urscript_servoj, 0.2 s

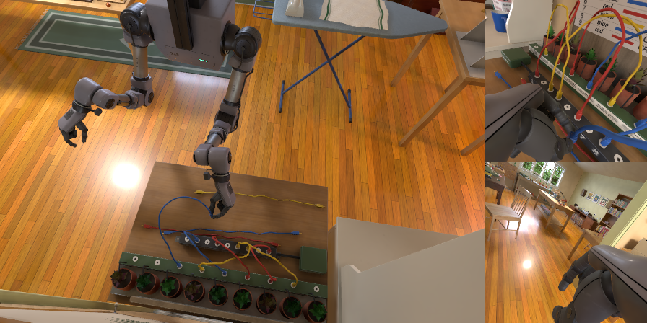R joints 13 5 127 -15 -94 31, 495 -342 180, 26 1 -97, 80 -57 20, 11, tips 15 28 124, 22 64 125, 5 43 74, -11 40 66, -27 38 59. L joints 20 -7 102 -20 -79 84, 612 261 123, 57 -39 -72, -35 -91 22, 0, tips 10 -39 123, 21 -57 125, 5 -45 63, -12 -43 56, -28 -40 51. Torso joints 458. Base. Camera 925 426 1158, -47 -10 -87, -27 96 3
servoj([0.2241, 0.0841, 2.2207, -0.2664, -1.6429, 0.5397]) # right
rq_move(227) # right
set_thumb([0.015, 0.028, 0.124]) # right
set_index([0.022, 0.064, 0.125]) # right
set_middle([0.005, 0.043, 0.074]) # right
set_ring([-0.011, 0.040, 0.066]) # right
set_little([-0.027, 0.038, 0.059]) # right
servoj([0.3459, -0.1251, 1.7805, -0.3569, -1.3735, 1.4584]) # left
rq_move(255) # left
set_thumb([0.010, -0.039, 0.123]) # left
set_index([0.021, -0.057, 0.125]) # left
set_middle([0.005, -0.045, 0.063]) # left
set_ring([-0.012, -0.043, 0.056]) # left
set_little([-0.028, -0.040, 0.051]) # left
set_torso([0.458])
set_base([0.000, 0.000, 0.0000])

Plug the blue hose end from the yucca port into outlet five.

servoj([0.2258, 0.0853, 2.2188, -0.2661, -1.6426, 0.5400]) # right
rq_move(226) # right
set_ring([-0.011, 0.040, 0.065]) # right
servoj([0.4015, -0.1062, 1.6055, -0.5813, -1.3708, 1.8033]) # left
rq_move(254) # left
set_thumb([0.018, -0.059, 0.115]) # left
set_index([0.019, -0.036, 0.115]) # left
